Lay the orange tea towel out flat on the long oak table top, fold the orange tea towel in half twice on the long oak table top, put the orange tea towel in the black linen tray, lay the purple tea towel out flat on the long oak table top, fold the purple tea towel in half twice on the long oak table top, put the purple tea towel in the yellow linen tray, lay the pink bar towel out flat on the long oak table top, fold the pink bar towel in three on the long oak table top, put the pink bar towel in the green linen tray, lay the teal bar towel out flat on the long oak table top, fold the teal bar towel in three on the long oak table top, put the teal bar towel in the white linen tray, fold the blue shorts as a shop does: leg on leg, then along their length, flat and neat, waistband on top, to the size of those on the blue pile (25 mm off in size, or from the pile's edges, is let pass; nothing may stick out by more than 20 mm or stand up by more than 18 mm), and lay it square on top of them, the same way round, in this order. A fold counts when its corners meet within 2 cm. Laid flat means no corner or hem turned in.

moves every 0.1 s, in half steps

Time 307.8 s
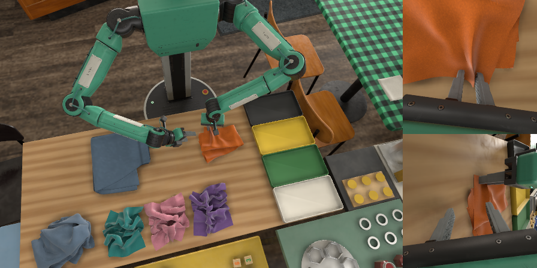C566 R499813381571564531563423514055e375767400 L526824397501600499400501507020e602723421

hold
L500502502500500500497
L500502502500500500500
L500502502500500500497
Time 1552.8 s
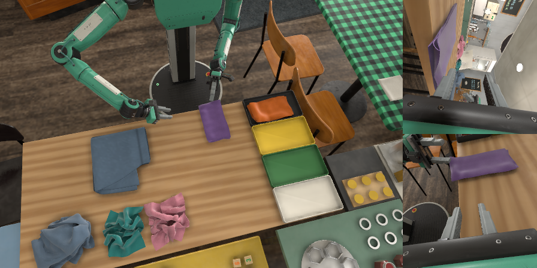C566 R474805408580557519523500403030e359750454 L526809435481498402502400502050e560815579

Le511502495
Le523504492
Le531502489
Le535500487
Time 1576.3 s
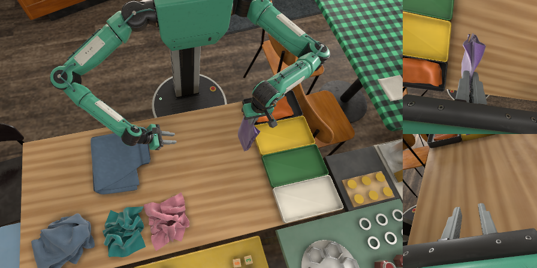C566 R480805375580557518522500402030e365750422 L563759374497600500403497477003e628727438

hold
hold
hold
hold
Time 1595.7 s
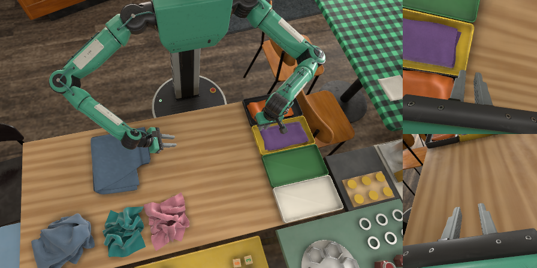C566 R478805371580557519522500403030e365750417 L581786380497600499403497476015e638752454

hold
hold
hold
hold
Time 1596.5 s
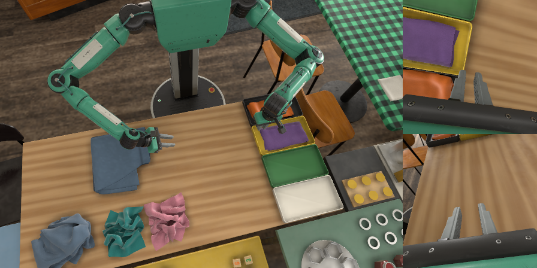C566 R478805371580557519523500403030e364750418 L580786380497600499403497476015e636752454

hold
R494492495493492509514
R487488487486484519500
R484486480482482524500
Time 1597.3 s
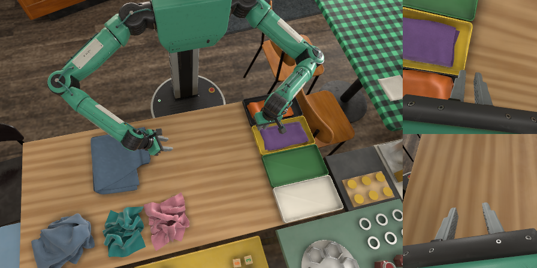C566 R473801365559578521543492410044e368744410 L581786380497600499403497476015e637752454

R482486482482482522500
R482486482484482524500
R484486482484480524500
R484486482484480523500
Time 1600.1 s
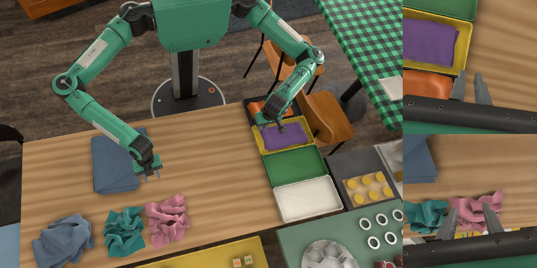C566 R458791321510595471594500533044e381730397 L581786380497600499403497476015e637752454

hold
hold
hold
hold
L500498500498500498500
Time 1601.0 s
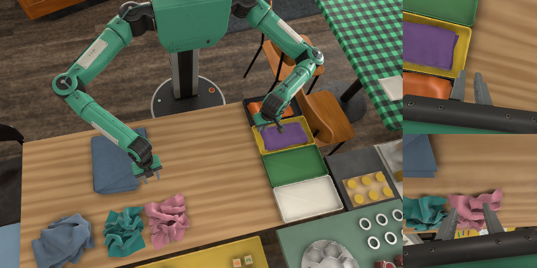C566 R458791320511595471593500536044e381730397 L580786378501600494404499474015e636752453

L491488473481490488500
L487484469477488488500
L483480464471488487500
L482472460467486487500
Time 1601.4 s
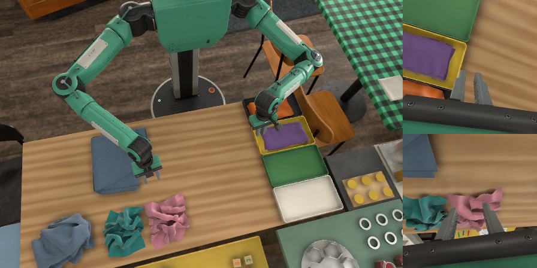C566 R458791320511595471593500536044e381730397 L577783371511597478406502465015e633751449

L478466458463486486500
L470458453459486488500e475504471
L465448450455486492500
L459436448448488495500
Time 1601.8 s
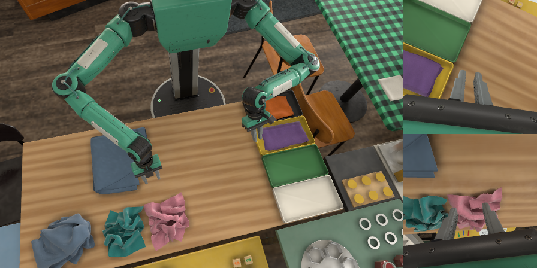C566 R458791320511595471593500536044e381730397 L571775360522585452411498455015e629751443

L451426445442492496500
L441418444438498500500
L432408439436506502500
L420398434432520501500
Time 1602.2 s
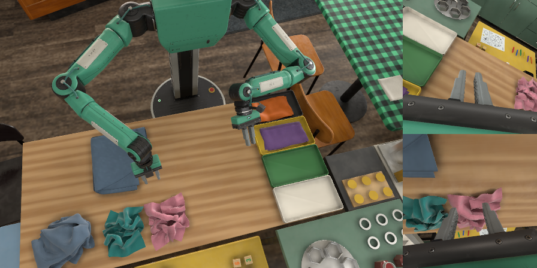C566 R458791320511595471593500536044e381730397 L559757347524556421412479458015e623751437

L410396433432532495500
L412406439439540488500
L415420449448546479500
L415434462453548471500e489502493
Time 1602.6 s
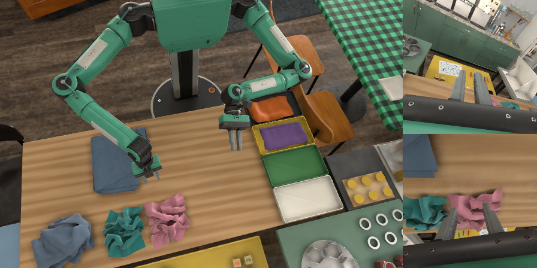C566 R458791320511595471593500536044e381730397 L539738334501515401403475495015e618749433

L416446474455548467500e488508495
L415458486457548464500e488508495
L412472497458548460500e488506495
L411486509458548456500e489506493
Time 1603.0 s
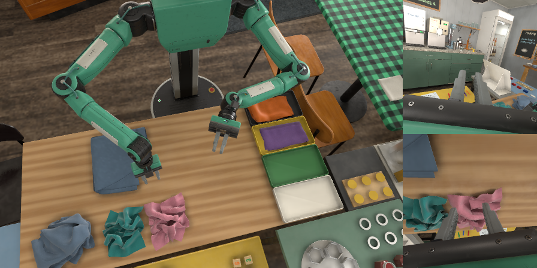C566 R458791320511595471593500536044e381730397 L520728330467488406406506533015e615750431

Re506496497 L414502520461548452500e489506493
L417518528463546450500
L420532536463546448500
L423550545465548444500
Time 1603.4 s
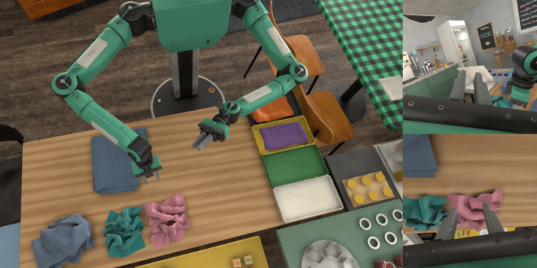C566 R458791320511595471593500536044e381729397 L501731335432483428431549554015e613751430

L431562549465548442500
L439574552466548438500
L449586553466546434500e480488482
L459592550467546430500e476484480
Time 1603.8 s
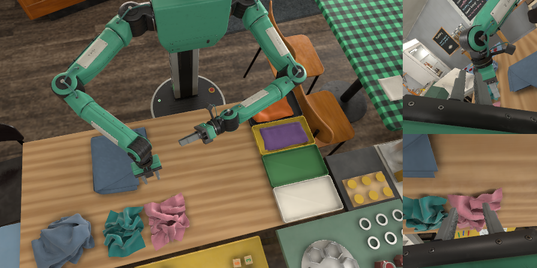C566 R458791320511595471593500536044e381729397 L487747346409505459481583552015e610748427

L476600542467544428500e472476477
L493602533467542424500e470468475
L514600523469538423500e470464475
L531590511471534423500e470460475
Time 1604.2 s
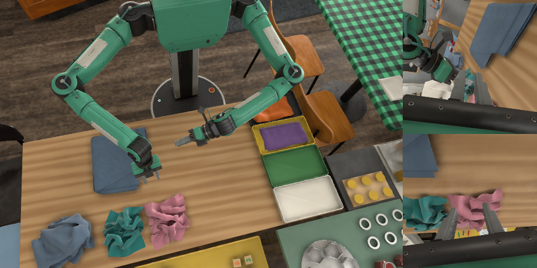C566 R458791320511595471593500536044e381729397 L485769353414548481542587527015e604742422

L549578497473530425500e470456475
L559564488477524429500e470460477
L566548480478518434500e472462481
L569532477482514438500e472464483
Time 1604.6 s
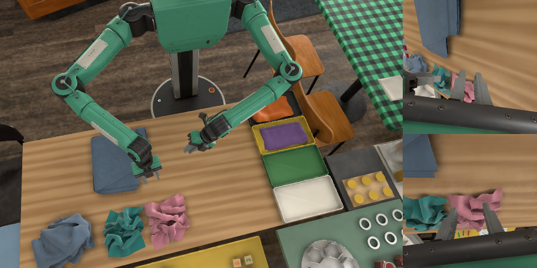C566 R458791320511595471593500536044e381729397 L496784350446582482583555501015e599733418

L569520475483512444500e473468485
L565510474485508450500e475472487
L561502476486506456500e479476490
L554496479490504463500e479480490
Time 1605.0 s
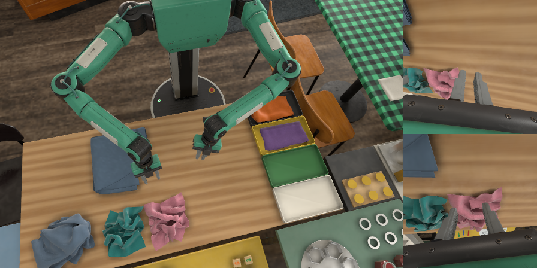C566 R458791320511595471593500536044e381728397 L510787344478594474597520490015e595726416

L544494484491502469500e483486492
L533492487492500477500e485488492
L523492492496500483500e488490495
L514494497e492498497
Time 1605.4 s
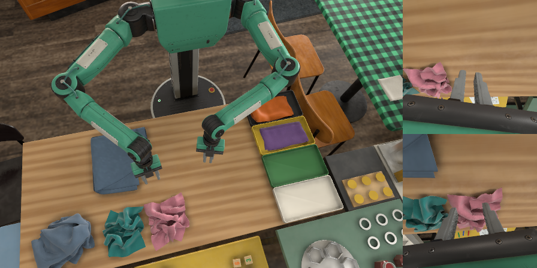C566 R458791320511595471593500536044e381730397 L518786340495595470599502489015e593723415

L506494501498500496500
hold
R502500504
hold
hold
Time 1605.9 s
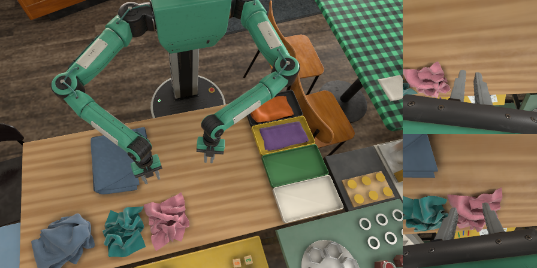C566 R458791320511595471593500536044e381729397 L518786340497595469599500489015e593723415

hold
hold
hold
L500498504
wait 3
R533522489506500503500
R563548474510502505500
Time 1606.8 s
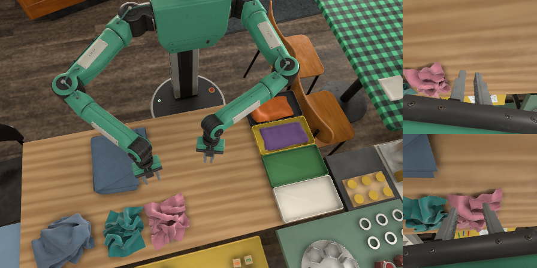C566 R460792319511595472593500536044e384730395 L518786340497595469599499489015e593723415

R579562470512504505500
R575562471512504505500
R573558473512504505500 L502496504
R569554475510504505500
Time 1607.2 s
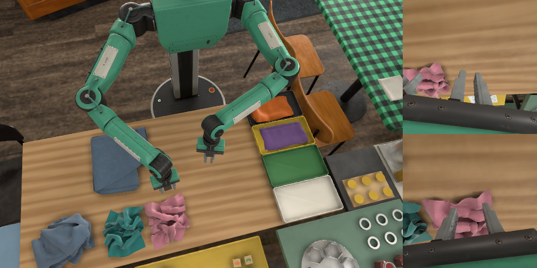C566 R476806312507598481594500533044e405736385 L518786340497595469599500489015e593723415

R548544483
R521534492500502500500
R504530496
R504526496
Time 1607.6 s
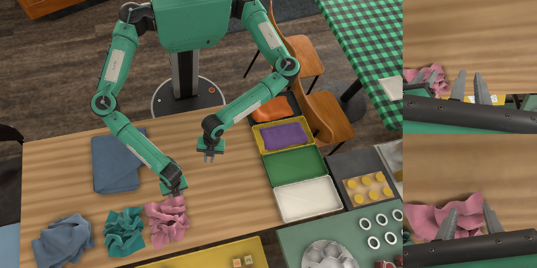C566 R483815309505598484595500532044e415741383 L518786340497595469599500489015e593722415

R504524498
R502522500
R500520502
R500520504
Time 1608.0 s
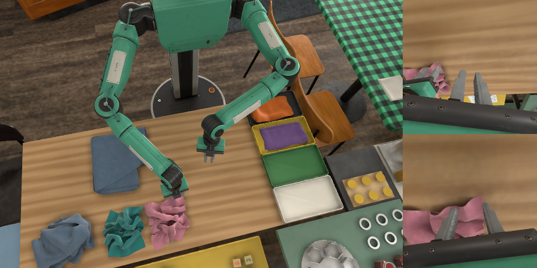C566 R483821309506598483595500532044e417744384 L518786340497595469599500489015e593722415

R500520504
R500518502
R502510502
hold
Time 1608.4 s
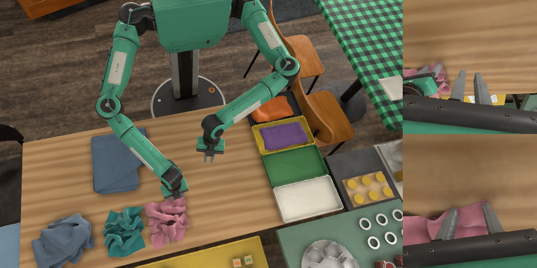C566 R483824309506598483595500532044e418745384 L518786340497595469599500489015e593722415

hold
R502502502500500500497
hold
R500500504500500502497
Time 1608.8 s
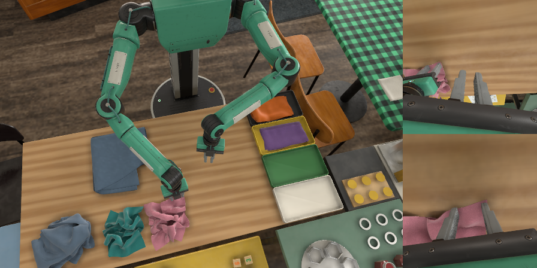C566 R483824309506598483595500532038e418745384 L518786340497595469599500489015e593723415

hold
R500502502500500500497
hold
R498500502500500502497
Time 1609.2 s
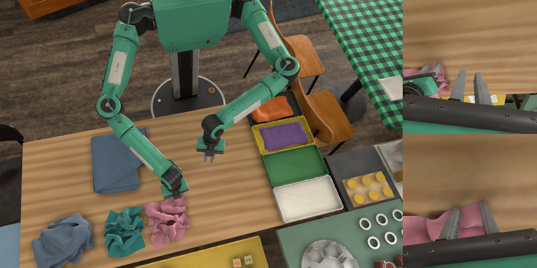C566 R483824309506598483595500532032e418745384 L518786340497595469599500489015e593723415

R500500502500500502500
R500502502500500500497
hold
R498500502500500502497
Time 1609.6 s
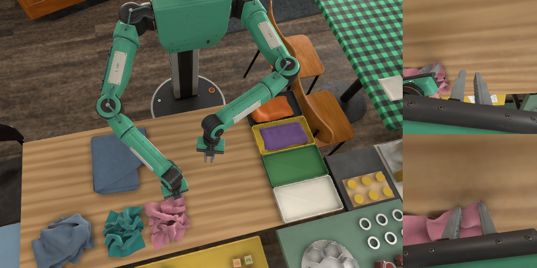C566 R483824309506598484595499532026e418746384 L518786340497595469599500489015e593723415

hold
R500500502500500502497
hold
R498500502500500500497
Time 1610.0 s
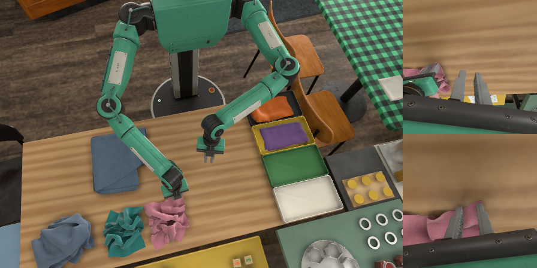C566 R483824309505599484595500532020e419745384 L518786340497595469599500489015e593723415

hold
R498500502498500500497
hold
R500500504500500502497
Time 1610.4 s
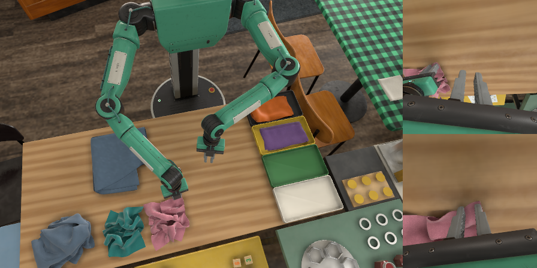C566 R483824309506598483595500532015e418745384 L518786340497595469599500489015e593723415

hold
R500502502500500500497
hold
R500500502500500500497
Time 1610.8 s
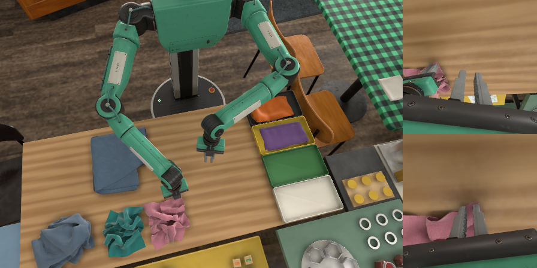C566 R483824309506598483595500532008e418745384 L518786340497595469599500489015e593723415

hold
R500502502500500502497
hold
hold
hold
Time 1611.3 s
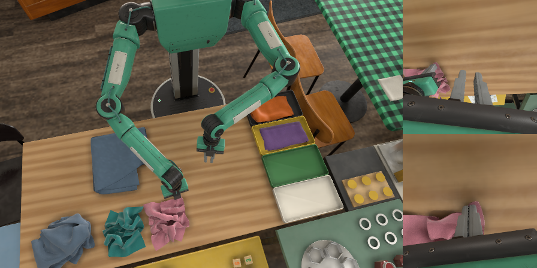C566 R483824309505598483595500532001e418745384 L518786340497595469599500489015e593723415

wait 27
R500486504
R500472504
R500474502
hold
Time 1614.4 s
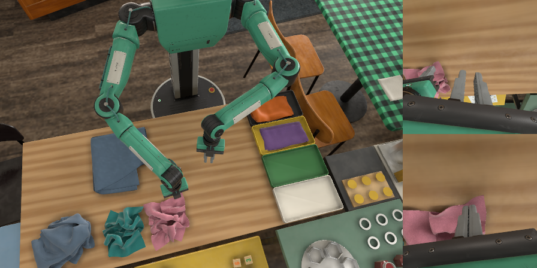C566 R483821309505598483595500532000e417744384 L518786340497595469599500489015e593723415

hold
hold
R498480498500500500540
R494462495500500500540
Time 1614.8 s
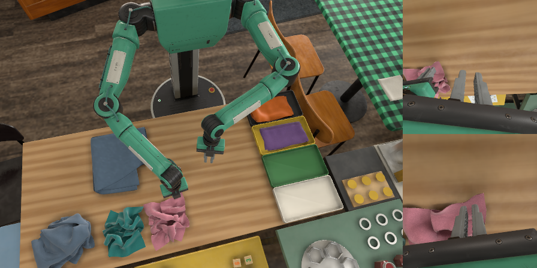C566 R483818308505599484595500532019e417743383 L518786340497595469599500489015e593722415

R491452493500500500538
R491458493
R494474495
R500488500
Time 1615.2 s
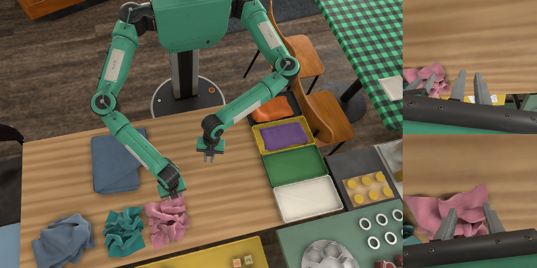C566 R481811307505599484595500532046e415739383 L518786340497595469599500489015e593722415

hold
hold
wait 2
R506510501500496500500
R510524497500492500500
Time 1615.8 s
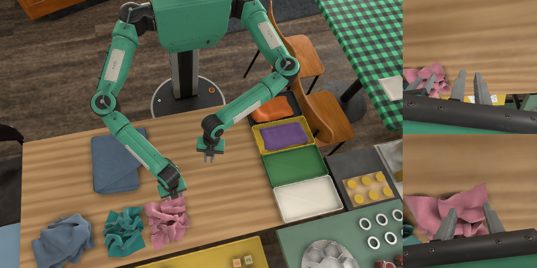C566 R481812307506599484594500534046e416740383 L518786340497595469599500489015e593722415

R512528497500488500500
R510526497498488500500
R506524501
R502522502
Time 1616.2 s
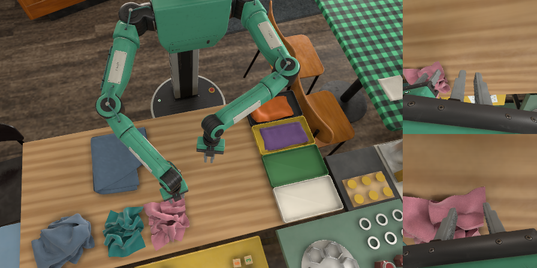C566 R483819306507598484592500540046e419743383 L518786340497595469599500489015e593722415

R500518502
R500518502
R500518504
R500518504
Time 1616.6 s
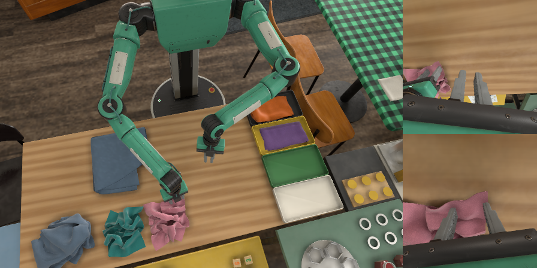C566 R483823306507598484592500540046e420745383 L518786340497595469599500489015e593722415

R500510504
hold
hold
R502504504502500500497
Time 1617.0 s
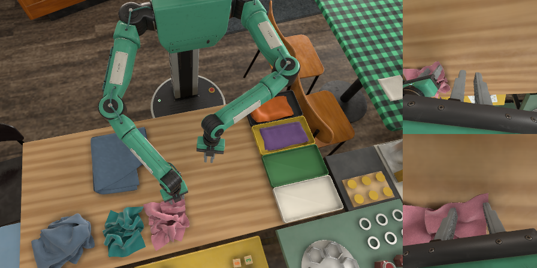C566 R483824306507598484592500540046e420746383 L518786340497595469599500489015e593723415

hold
R502504504500500500497
hold
R500504502500500500497
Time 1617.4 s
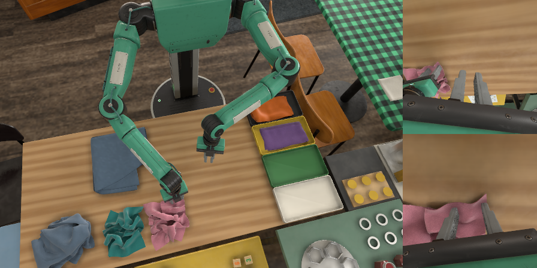C566 R483824306507598484592500540041e421746383 L518786340497595469599500489015e593723415

hold
R500504504500500500497
hold
R502504504500500500497
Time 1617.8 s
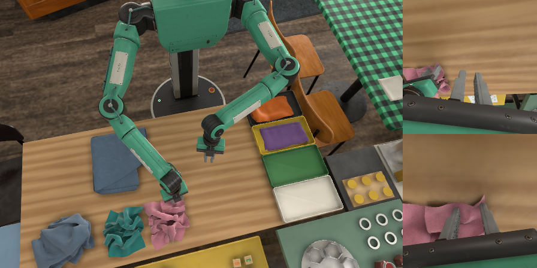C566 R483824306507598484592500540035e421746383 L518786340497595469599500489015e593723415

hold
R502504504500500500497
hold
R500504504500500500497
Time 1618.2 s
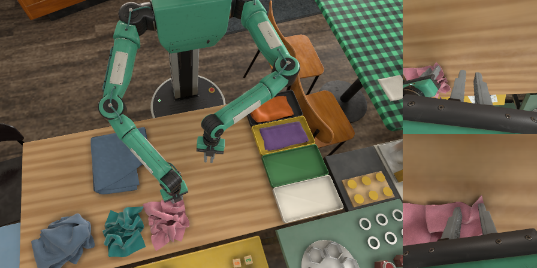C566 R483824306507598484592500540029e421746383 L518786340497595469599500489015e593723415

hold
R500504504502500502497
hold
R500504502500500500497
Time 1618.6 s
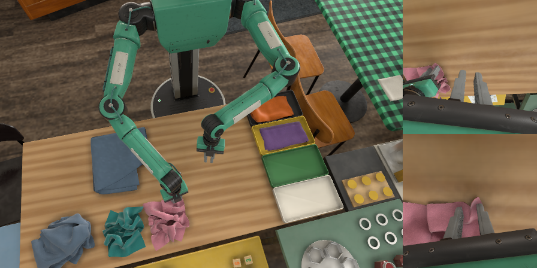C566 R483824306506599484592500540024e421746383 L518786340497595469599500489015e593723415

hold
R500502504500500500497
hold
R502504504500500500497
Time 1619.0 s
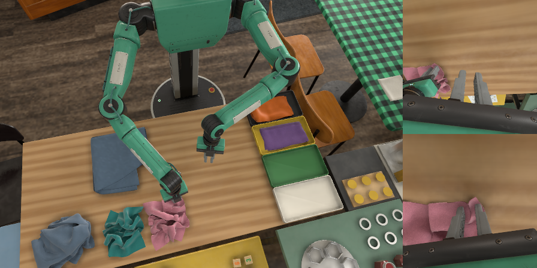C566 R483824306507598484592500540019e421746383 L518786340497595469599500489015e593723415

hold
R500504504500500500497
hold
R500504502500500500497
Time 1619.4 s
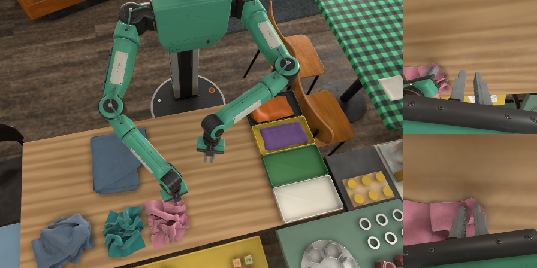C566 R483824306507598484592500540013e421746383 L518786340497595469599500489015e593723415

hold
R500504504500500502497
hold
R502504504500500500497
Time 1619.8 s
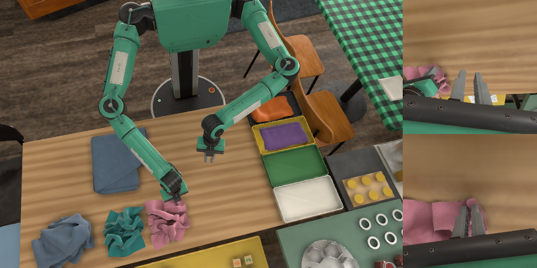C566 R483824306507598484592501540007e421746383 L518786340497595469599500489015e593723415

hold
hold
hold
hold
R502504504500500500497
